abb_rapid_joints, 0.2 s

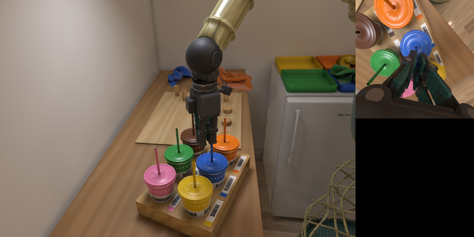R joints 139 -15 42 93 -23 -49 28, 645 247 1022, 0 0 -100, -47 88 0, 5. Torso joints 635. Camera 555 854 1438, 23 -84 -49, -97 -22 -8
MoveAbsJ [138.9,-14.6,41.7,92.5,-22.9,-49.5,28.2], vmax, fine, tool0;
g_MoveTo 5.4;
Set_torso [634.7];

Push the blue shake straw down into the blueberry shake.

MoveAbsJ [138.5,-14.8,41.4,92.5,-23.0,-49.0,28.3], vmax, fine, tool0;
g_MoveTo 0.0;
